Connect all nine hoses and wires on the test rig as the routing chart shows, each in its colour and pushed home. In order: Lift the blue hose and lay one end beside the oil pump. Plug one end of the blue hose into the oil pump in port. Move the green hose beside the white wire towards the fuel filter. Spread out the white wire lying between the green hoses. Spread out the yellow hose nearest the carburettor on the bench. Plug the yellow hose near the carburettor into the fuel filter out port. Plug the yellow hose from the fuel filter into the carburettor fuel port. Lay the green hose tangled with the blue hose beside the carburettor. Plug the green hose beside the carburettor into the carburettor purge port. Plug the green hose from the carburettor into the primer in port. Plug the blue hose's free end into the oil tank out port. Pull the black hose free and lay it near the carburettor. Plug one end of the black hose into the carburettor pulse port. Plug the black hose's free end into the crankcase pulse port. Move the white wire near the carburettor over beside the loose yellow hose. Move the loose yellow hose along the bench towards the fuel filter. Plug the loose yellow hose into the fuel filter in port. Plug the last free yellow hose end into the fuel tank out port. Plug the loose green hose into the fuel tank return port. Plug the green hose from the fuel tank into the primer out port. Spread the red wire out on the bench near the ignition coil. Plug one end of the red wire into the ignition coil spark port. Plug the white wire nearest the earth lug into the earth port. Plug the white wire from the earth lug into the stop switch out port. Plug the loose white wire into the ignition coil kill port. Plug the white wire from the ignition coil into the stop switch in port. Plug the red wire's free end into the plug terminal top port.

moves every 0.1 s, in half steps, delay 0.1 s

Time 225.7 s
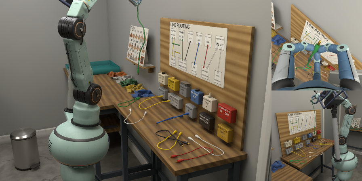C518 R506500683575541553558500418009t500485632i508507630m490507630e423531594

hold
hold
hold
hold
hold
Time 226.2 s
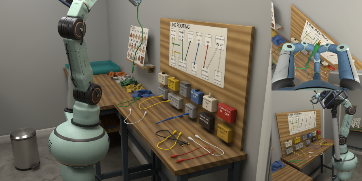C518 R506500683575541553558500418009t500485632i508507630m490507631e423531594

hold
hold
hold
hold
hold
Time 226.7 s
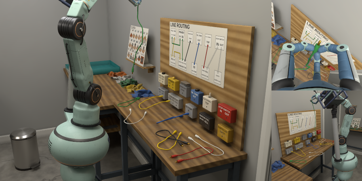C518 R506500683575541553558500418009t500485632i508507630m490507631e423531594

hold
hold
hold
hold
hold
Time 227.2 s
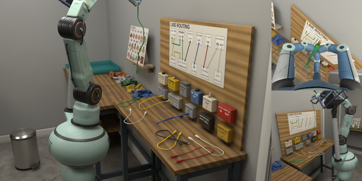C518 R506500683575541553558500418009t500485632i508507630m490507631e423531594

hold
hold
R508512502500502502500
R518526504497502505500
R525540508496502507500
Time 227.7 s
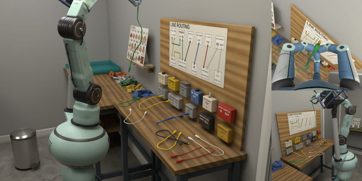C518 R507501683575541552557500418009t500485632i508507630m490507631e422531595

R529550509494502507500
R533554508494504509500
R534554506494504509500
R534556506494504509500
R533558508493504511500
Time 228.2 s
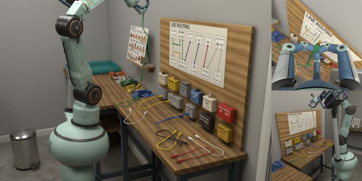C518 R515514685573549548555500417009t500485632i508507630m490507631e418529601

R533554508493504511500
R533552508494504509500
R531550507494502509500
R531552507494502509500
R535552510494504509500
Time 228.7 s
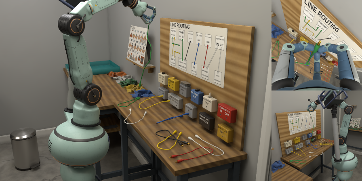C518 R523529687569558543553500415009t500485632i508507630m490507631e420528608

R536554513495504511500
R538554513495504511500
R538550513494502509500
R540550514494502509500
R539550516494504509500
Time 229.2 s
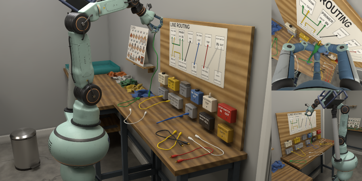C518 R533544690565567537550500413009t500485632i508507630m490507631e427526616

R539550516496504509500
R539550516496502509500
R538546513496502509500
R536542513494502507500
R528534511497502505500
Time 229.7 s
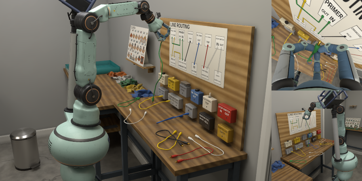C518 R544558694559574532548500412009t500485632i508507630m490507631e437526624

R519522507497500505500
R508510502
R502504500500500500500
Ri499492497m503493496
hold
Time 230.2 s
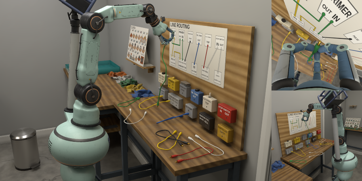C518 R549563695557577530547500412009t500485632i508507630m490507631e442527628

hold
hold
hold
hold
hold
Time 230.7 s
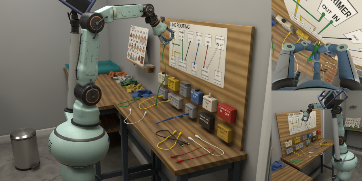C518 R548563695557576530547500412009t500485632i508507630m490507631e442527627

hold
hold
hold
hold
hold
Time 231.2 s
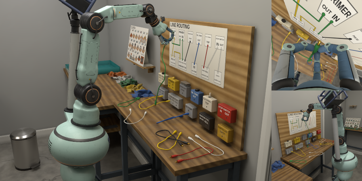C518 R548563695557576530547500412009t500485632i508507630m490507631e442527627

hold
hold
hold
hold
hold
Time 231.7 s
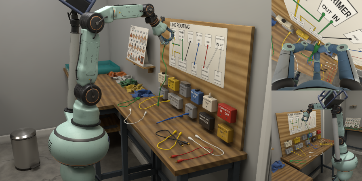C518 R548563695557576530547500412009t500485632i508507630m490507631e442527627

hold
hold
hold
hold
hold
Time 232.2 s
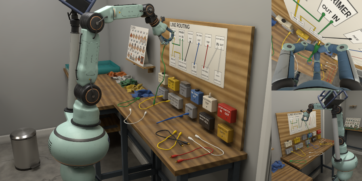C518 R548563695557576530547500412009t500485632i508507630m490507631e442527627

hold
hold
hold
hold
hold
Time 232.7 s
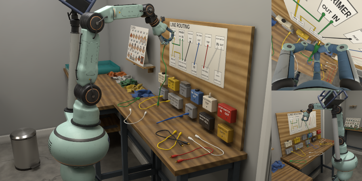C518 R548563695557576530547500412009t500485632i508507630m490507631e442527627

hold
hold
hold
hold
hold
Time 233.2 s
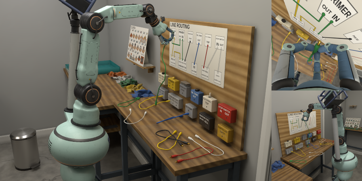C518 R548563695557576530547500412009t500485632i508507630m490507631e442527627

hold
hold
hold
hold
R503508513
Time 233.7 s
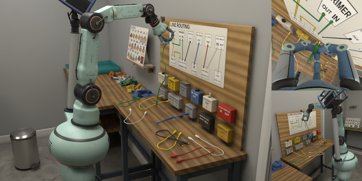C518 R548563695557576530547500412009t500485632i508507630m490507631e442527627

R506518526
R513530540500500498500
R517542549
R514556543500500500500
R508566529499500504500
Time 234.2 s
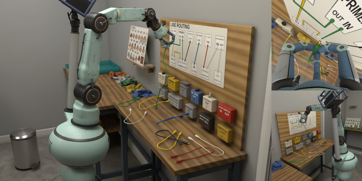C518 R551570703557576530547500412009t500485632i508507630m490507631e446528631

R495570505496502509500
R484572488493504513500
R478570478492504517500
R475568475491506519500
R472566473491506520500
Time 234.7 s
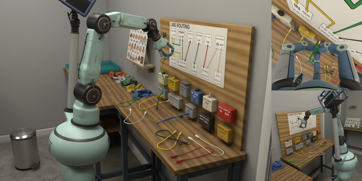C518 R548590704550583525545500410009t500485632i508507630m490507631e450529634

R470564470491506520500
R470564470491506520500
R470566472491508519500
R470568472491508519500
R474570471491506520500
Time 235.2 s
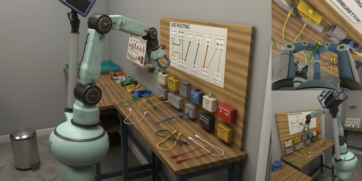C518 R540609695535592515539500408009t500485632i508507630m490507631e451529635

R480570473491504520500
R484570473493504519500t500509496i494495495m507495495
R488572474493504519500
R492572475494502517500
R495574476494502517500
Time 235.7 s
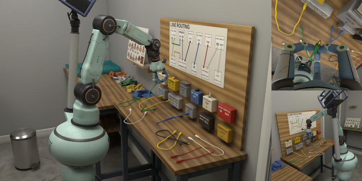C518 R534629688518598507535500406008t500485633i508507630m491507631e457531638

R497574477494502517500
R504574482494500515500
R512576486495500513500
R515574489495500511500
R516574492496500507500
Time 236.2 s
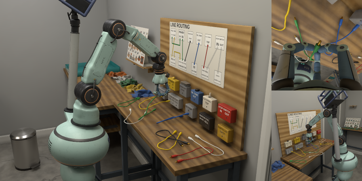C518 R535649683504600502534500406008t500485633i508507630m491507631e469537644

R520572494499500506500
R523572497499500504500
R531570501
R534568504
R532562504500500500500
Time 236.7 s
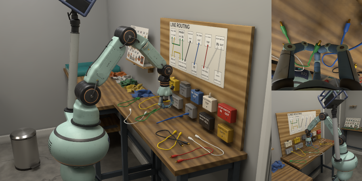C518 R542669682500600500534500406008t500485633i508507630m491507631e483547650

R526556502
R514544501
R506530501
hold
R500502500
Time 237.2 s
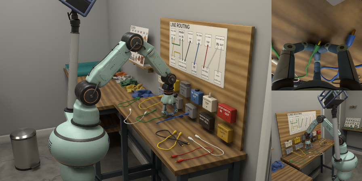C518 R546681683499600500534500406008t500485633i508507630m491507631e492556654

hold
hold
R500500500t500505497i497497497m503497497
Rt500501500i499500500m501500500
Rt500498500i502501500m498501500
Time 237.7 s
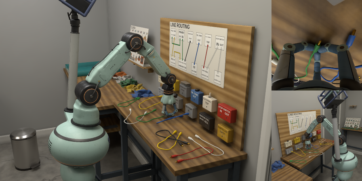C518 R546681683500600500534500406009t500485633i507508630m491507631e492557654

Rt500496500i504502500m496502500
Rt500490499i511504500m490504500
Rt500490499i512504501m489504501
Rt500495500i509503502m492503502
Ri505501502
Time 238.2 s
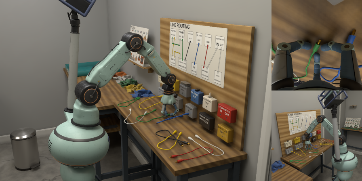C518 R546681682500600500534500406026t500476633i516511631m483511631e492557654

hold
hold
R500492500
R500476500
R500458500
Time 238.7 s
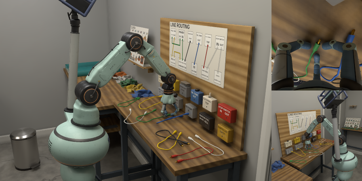C518 R546680683500600500534500406032t500475633i521512632m480512633e492556654

R500446500
R502446500
R500458500
R500472500
hold
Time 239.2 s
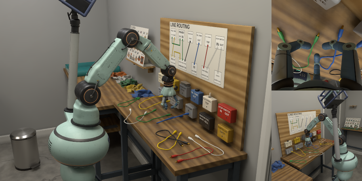C518 R546667682500600500534500406032t500475633i521512632m480512633e487550651

R500498500
hold
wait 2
R498496501500488498500t500503499i499499499m501499499
R493494502501472496500t500506497i495497497m505497497
R486490505499454494500t500503499i498499499m502498499
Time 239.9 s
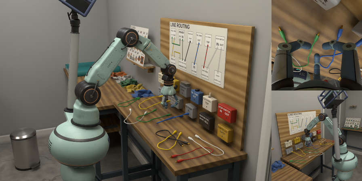C518 R546666683500600500537500407032t500476633i521512632m480512632e486549650

R482488508500436490500t500504499i495497498m505497498
R481484510501424488500t500505498i493496496m507496496
R479484509499418487500t500498502i502501502m498501502
R477484509495416486500t500501500i499499500m501499500
R477484509495416485500t500497502i504502503m496502503
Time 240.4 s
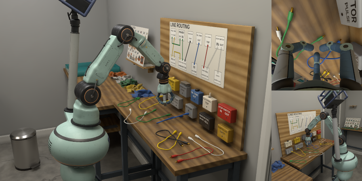C518 R542662685509600503583494445017t500482630i514508629m486508629e479544649

R479484509494414484500i502501502m498501502
R481484510494416484500
R483486512492416484500
R483486512490416483500
R485486513488416481500
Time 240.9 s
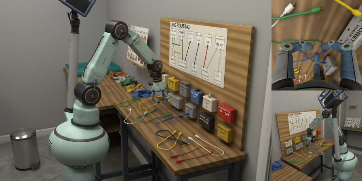C518 R537658688520598508595479522025t500480632i518510632m482510633e471538646

R487486511489418479500
R485486511487420478500
R485486513485418478500
R485488513485420478500
R487488511483420477500
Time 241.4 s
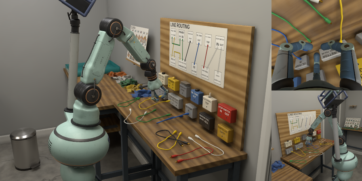C518 R533654691530594516546471584025t500480632i518510633m482510633e464535644

R487486511481420475500
R485486511482422473500
R483488512480422471500
R485486513480422471500
R485488513478424470500
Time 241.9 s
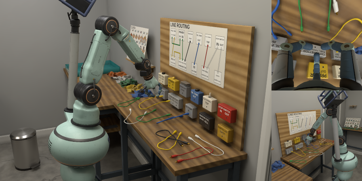C518 R529651695537589525470486594025t500480632i518510633m482510633e459532641

R485488511479426468500
R485488513477426466500
R485490513477428466500
R485492513479434468500
R486496509480440471500
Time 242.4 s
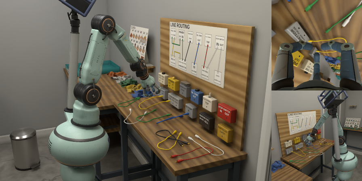C518 R525647698542583535417521551025t500480632i518510633m482510633e454530638

R487500509478440470500
R487504511475436465500
R485506513474434463500e500502502
R479508509474434461500e510494511
R487508509473430459500
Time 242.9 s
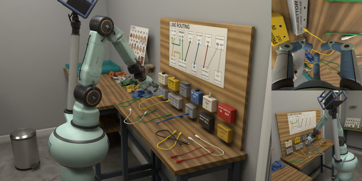C518 R522648701543580543412548497025t500480632i518510633m482510633e452532636

R489524510473438465500
R484506508482452471500
R486504505488466481500
R495504503492480490500
hold
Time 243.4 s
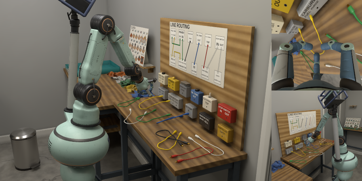C518 R518648704543576550446565447025t500480632i518510633m482510633e454530638

hold
hold
hold
B500497500
B500492500
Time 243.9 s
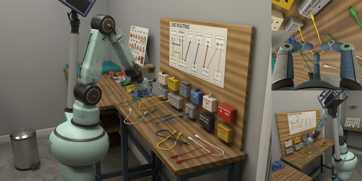C518 R517649704542576550452566442025t500480632i518510633m482510633e455530638

B500487500
B500482500
B501477500
B501473500
B501469500
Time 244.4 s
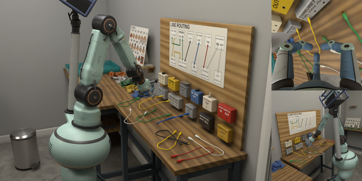C518 R520649697542576550451565442025t500480632i518510633m482510633e457530631

B500467499
B500465499
B501464500
B501464500
B501465500
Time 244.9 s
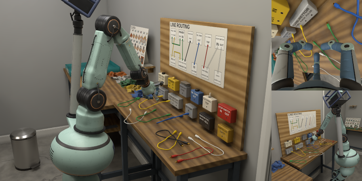C518 R526649682542576550451566442025t500480632i518510633m482510633e464530614

B500466500
B500468500
B500472499
B501477500
B501481500
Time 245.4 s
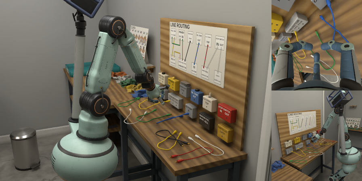C518 R534649663542575550451566442025t500480632i518510633m482510633e470530597

B500485500
B500490500
hold
hold
hold
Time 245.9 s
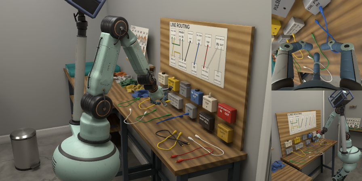C518 R536649656542575550451566442025t500480632i518510633m482510633e473530591

hold
hold
hold
hold
R499502504505510505500
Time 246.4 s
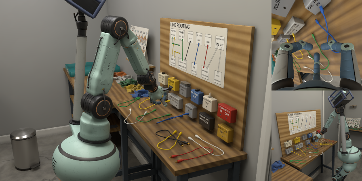C518 R536649657542576550451566442025t500480632i518510633m482510633e473530591

R497502505513520515500
R493504511521534525500
R492504515527548533500
R490506518532556538500
R489506520535560541500
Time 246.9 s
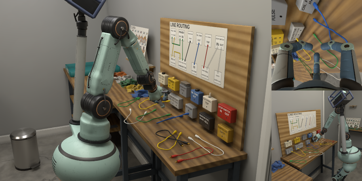C518 R535650659542576551428561467025t500480632i518510633m482510633e474531592

R489506520537562544500
R490506518536564546500
R489506520536564546500
R489506520536564546500
R489506520536564546500
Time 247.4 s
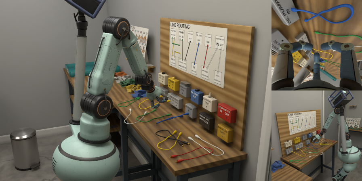C518 R532651664541575552409526533025t500480632i518510633m482510633e475532595

R490506518536564546500
R490506518536564546500
R489506520536564546500
R489506522536562546500
R489506522536564546500
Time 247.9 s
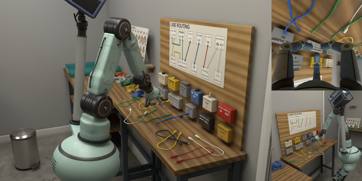C518 R529653669540575553446473580025t500480632i518510633m482510633e476533598

R487504520534562545500
R487504520536562548500
R487504520536562548500
R489504520534564547500
R489506520534564545500
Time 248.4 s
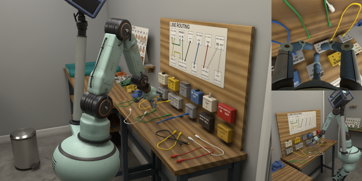C518 R526654675540574554517436575025t500480632i518510633m482510633e477534602

R489506520534562545500
R491504520534564545500
R489504520534564545500
R489504520536562546500
R489504520536562546500
